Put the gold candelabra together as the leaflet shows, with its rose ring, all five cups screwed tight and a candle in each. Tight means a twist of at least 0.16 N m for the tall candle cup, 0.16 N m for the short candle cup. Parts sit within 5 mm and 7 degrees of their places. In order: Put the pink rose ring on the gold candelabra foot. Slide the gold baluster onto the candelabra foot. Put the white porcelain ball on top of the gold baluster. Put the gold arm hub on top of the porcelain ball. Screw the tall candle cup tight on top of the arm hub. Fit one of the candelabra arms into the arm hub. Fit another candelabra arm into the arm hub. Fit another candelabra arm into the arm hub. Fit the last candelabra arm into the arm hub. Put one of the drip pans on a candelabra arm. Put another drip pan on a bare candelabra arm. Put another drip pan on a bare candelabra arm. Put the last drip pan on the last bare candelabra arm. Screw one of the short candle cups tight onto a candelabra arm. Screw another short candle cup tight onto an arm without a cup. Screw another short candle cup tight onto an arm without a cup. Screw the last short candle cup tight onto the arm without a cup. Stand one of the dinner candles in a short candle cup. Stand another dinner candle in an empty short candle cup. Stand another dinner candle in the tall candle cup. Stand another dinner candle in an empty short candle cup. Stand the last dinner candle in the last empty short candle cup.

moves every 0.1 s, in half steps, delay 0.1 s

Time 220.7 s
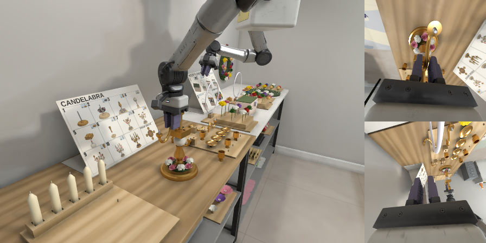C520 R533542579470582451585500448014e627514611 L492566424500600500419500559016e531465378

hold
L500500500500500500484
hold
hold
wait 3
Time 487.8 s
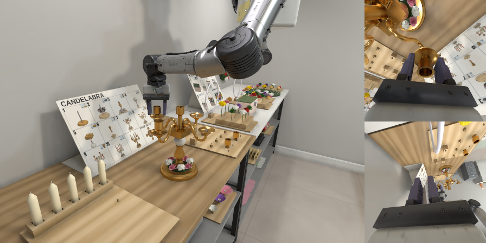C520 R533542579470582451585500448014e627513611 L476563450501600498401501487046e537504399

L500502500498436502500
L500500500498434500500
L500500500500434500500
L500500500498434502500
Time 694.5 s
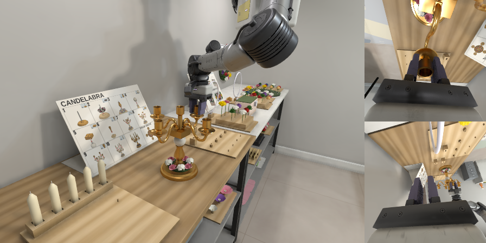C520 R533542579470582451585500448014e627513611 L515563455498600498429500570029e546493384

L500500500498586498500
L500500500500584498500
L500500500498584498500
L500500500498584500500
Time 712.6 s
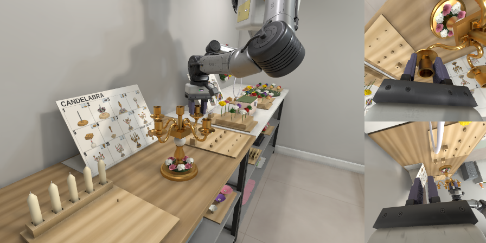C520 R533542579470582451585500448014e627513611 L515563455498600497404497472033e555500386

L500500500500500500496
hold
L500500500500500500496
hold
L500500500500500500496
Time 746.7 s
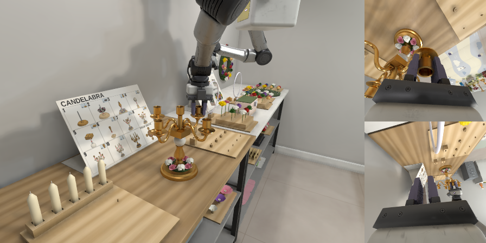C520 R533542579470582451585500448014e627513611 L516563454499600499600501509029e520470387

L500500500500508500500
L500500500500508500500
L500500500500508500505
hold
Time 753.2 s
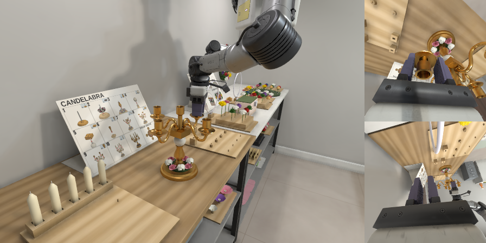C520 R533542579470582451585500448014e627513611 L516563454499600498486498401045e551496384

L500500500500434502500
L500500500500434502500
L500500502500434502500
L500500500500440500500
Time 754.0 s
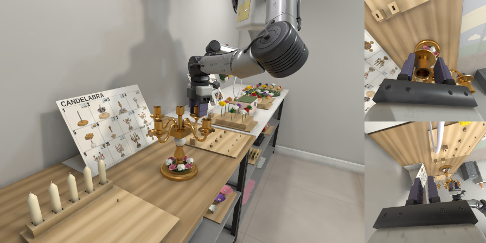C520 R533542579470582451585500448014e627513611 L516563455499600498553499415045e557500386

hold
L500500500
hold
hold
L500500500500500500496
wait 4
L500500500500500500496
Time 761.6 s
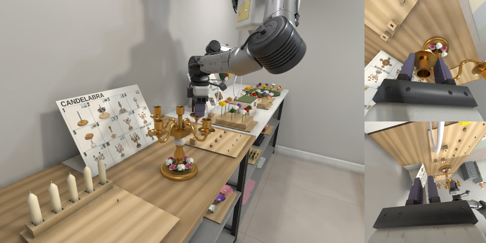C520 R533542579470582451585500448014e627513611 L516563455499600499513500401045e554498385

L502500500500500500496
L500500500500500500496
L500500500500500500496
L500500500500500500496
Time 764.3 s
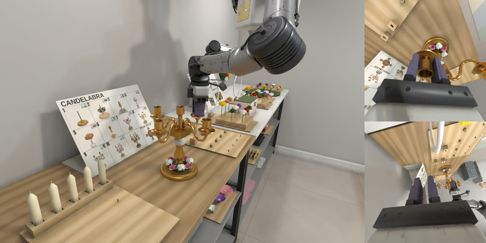C520 R533542579470582451585500448014e627513611 L516563455500600499512499401030e554498385

L500500500500518500500
L498500500500522500500
L500500500500518500500
L500500500500512500500
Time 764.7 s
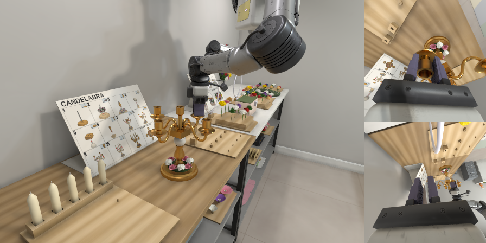C520 R533542579470582451585500448014e627513611 L516563455499600499501499400030e553497385

L500500500500508500500
L500500500500508500500
L500500500500510500500
L500500500500510500500
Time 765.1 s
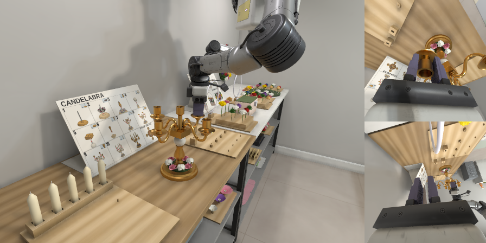C520 R533542579470582451585500448014e627513611 L516563455499600500495500400030e553497384

L500500502500508500500
L500500502500508500500
L500500500500510500500
L500500500500514498500
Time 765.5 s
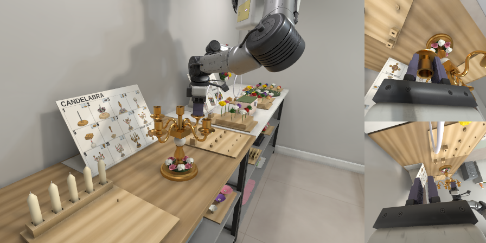C520 R533542579470582451585500448014e627513611 L516563455499600500489500401030e552496384

L500500500500520500500
L500500500498524500500
L500500500498524500500
L500500500500522500500
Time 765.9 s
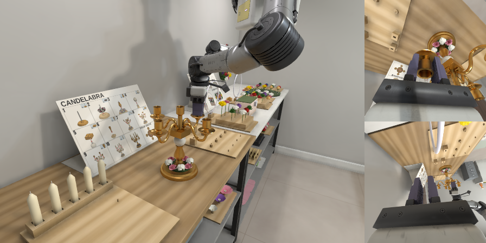C520 R533542579470582451585500448014e627513611 L516563455500600499475499403030e551496384

L500500500500522500500
L500500500500524500500
L500500500498524500500
L500500500498522500500
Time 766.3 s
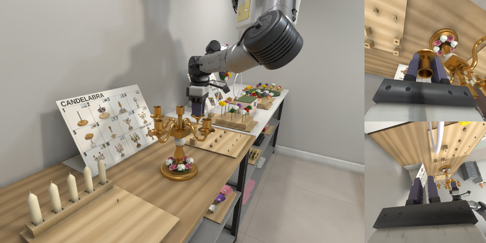C520 R533542578470582451585500448014e627513611 L516563455500600500461500408030e550495384

L500500502500518500500
L500500500500514500500
L500500500500510500500
L500500500498508500500
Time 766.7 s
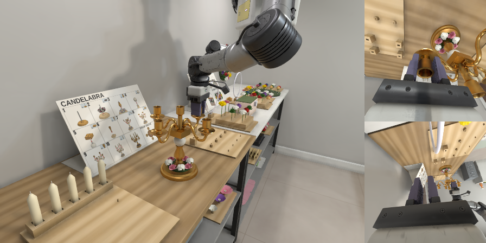C520 R533542579470582451585500448014e627513611 L516563454500600500451500413030e550494384

L500500500498508500500
L500500500500510500500
L500500500500510500500
L500500500500508500500
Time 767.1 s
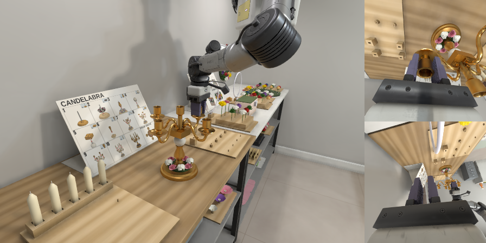C520 R533542579470582451585500448014e627513611 L516563454500600500446500416030e549494384

L500500500498510500500
L500500500498516500500
L500500500500520500500
L500500500500522500500
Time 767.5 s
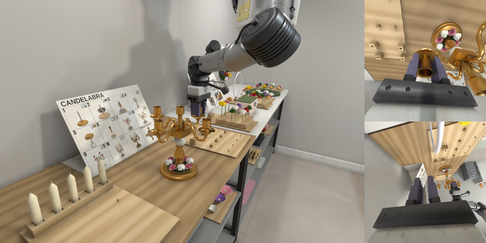C520 R533542579470582451585500448014e627513611 L516563455500600499439499421030e549493384

L500500500498524500500
L500500500498524500500
L498500500500522500500
hold
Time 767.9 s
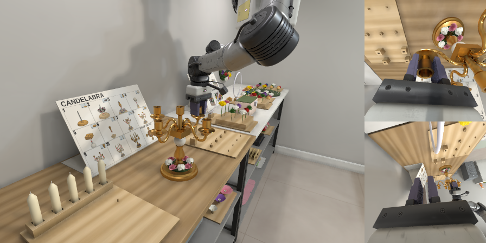C520 R533542579470582451585500448014e627513611 L516563455500600499427500431030e548493384

L500500498
L500500498498500500500
hold
hold
L500500498500506500500
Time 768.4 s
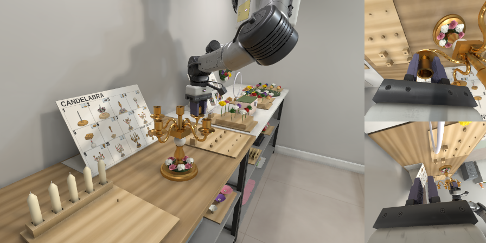C520 R533542579470582451585500448014e627513611 L516563455500600499425500434029e547493384

L500500498500534500500
L500500500498564500500
L498498502498578500500
L496500501500582500500
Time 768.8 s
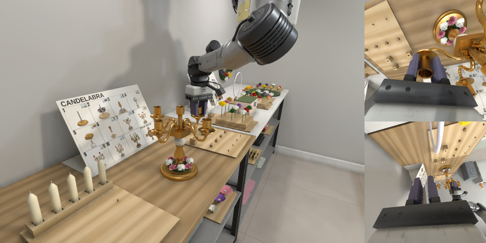C520 R533542578470582451585500448014e627513611 L516563454501600499409500458030e545491383

L498500500500582500500
L498500498498576500500
L500498500498558500500
L498498500500540502500
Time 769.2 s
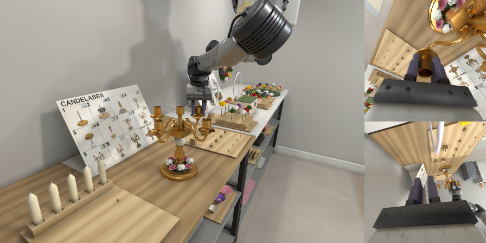C520 R533542579470582451585500448014e627513611 L516563454501600498401501511030e542489383

L498500500500530502500
L498500500500528500500
L498500500500528500500
L500500502500526500500
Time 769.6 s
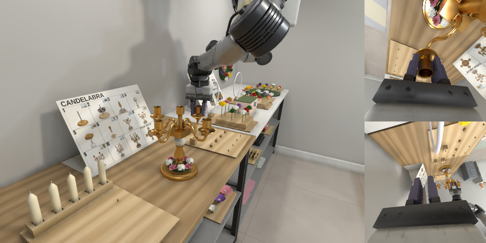C520 R533542579470582451585500448014e627513611 L516563455500600498405501532030e541488383

L500500500500526500500
L500500500500528500500
L500500500500532500500
L500500500500550500500
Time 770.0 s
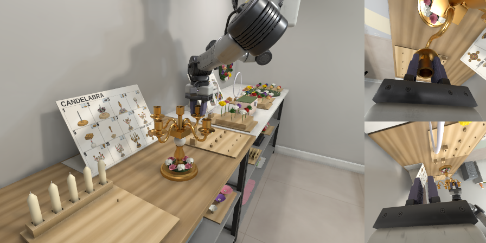C520 R533542579470582451585500448014e627513611 L516563454500600498413501550030e540487383

L500500500500568500500
L500500500498578498505
L498500500498582500505
L500500500498582498500
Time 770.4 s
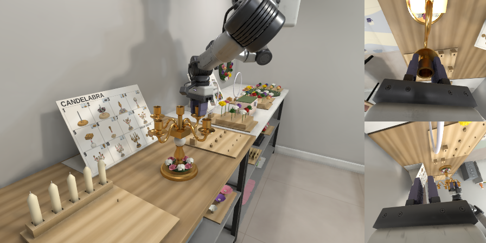C520 R533542579470582451585500448014e627513611 L516563454499600497445502584030e537485383

L502498500500576498500
L500498498498558498500
L500500500498540500500
L500500502500490500500
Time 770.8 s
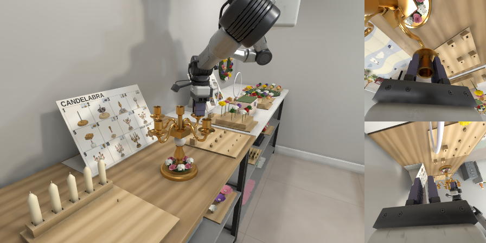C520 R533542578470582451585500448014e627513611 L516563454498600498489502599030e535482383

hold
hold
hold
hold
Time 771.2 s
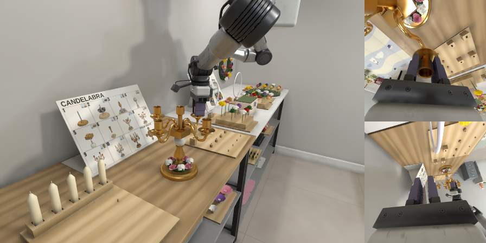C520 R533542579470582451585500448014e627513611 L516563455499600499482501598030e535483383

L500500500500500500515
hold
hold
hold
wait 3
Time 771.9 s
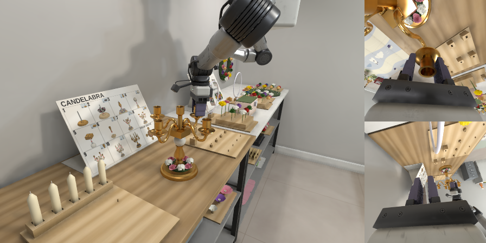C520 R533542579470582451585500448014e627513611 L516563455499600499482501598045e535483383

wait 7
L500500500500492500500
L500500500500470500500
L500500498500448500500
L500500498500436500500
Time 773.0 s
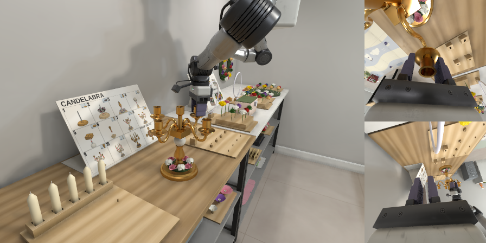C520 R533542579470582451585500448014e627513611 L516563455499600499464501593045e537484383

L500500498500434502500
L500500500502434502500
L500500500502434502500
L498500500500434500500
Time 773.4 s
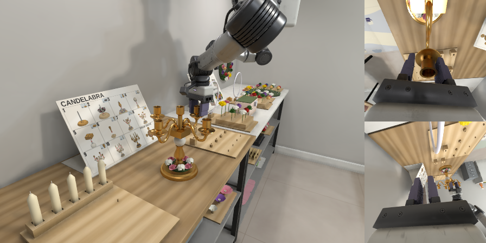C520 R533542579470582451585500448014e627513611 L516563454499600499425500566045e540486383

L498500500500434500500
L500500502500442500500
L500500500500466500500
hold
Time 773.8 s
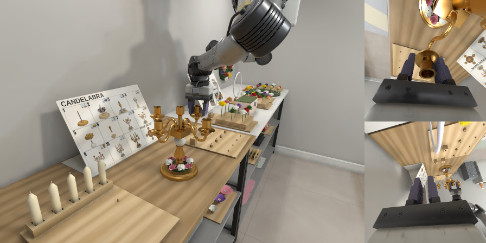C520 R533542579470582451585500448014e627513611 L516563454499600498406500534045e542488383

hold
L500500500
hold
hold
hold
L500500500500500500496
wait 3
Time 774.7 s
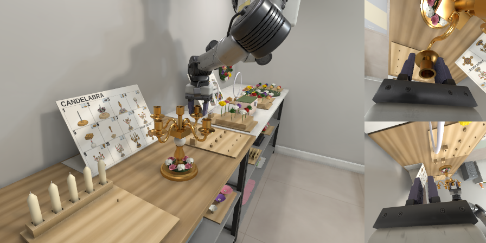C520 R533542579470582451585500448014e627513611 L516563454499600498406500533045e542488383

hold
L500500500500500500496
hold
L500500500500500500496
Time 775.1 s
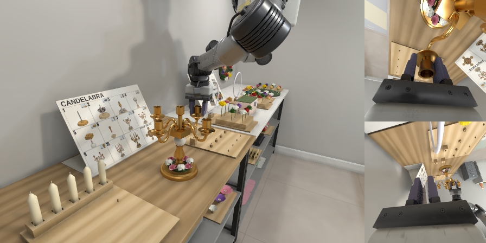C520 R533542579470582451585500448014e627513611 L516563454499600498406500533037e542488383

hold
L502500500500500500496
hold
L502500500500500500496
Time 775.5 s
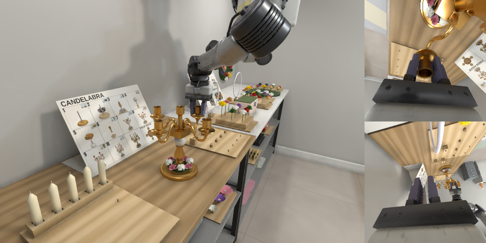C520 R533542579470582451585500448014e627513611 L516563454499600498406500533030e542489383

hold
L502500500500500500496
hold
L500500500
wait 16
L500500500500502500500
L500500500500510500500
L500500500500520500500
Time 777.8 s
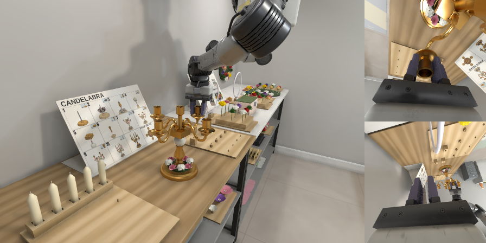C520 R533542579470582451585500448014e627513611 L516563454499600498406500534030e542488383

L500500500500524500500
L500500500500524500500
L500500500500524500505
L500500500500524500500
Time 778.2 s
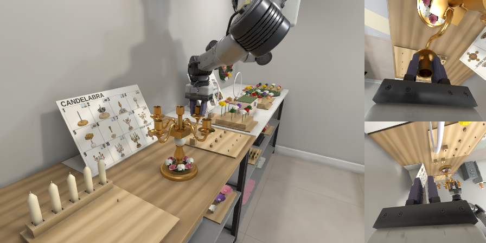C520 R533542579470582451585500448014e627513611 L516563454499600498413500549030e541488383

L500500500500522500500
L500500502500522500500
L500500500500524500500
L500500502500524500505
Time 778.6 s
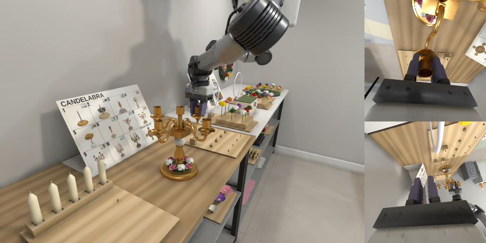C520 R533542579470582451585500448014e627513611 L516563454499600498421500562029e540487383

L498500502500524500500
L500500500500500500505
hold
hold
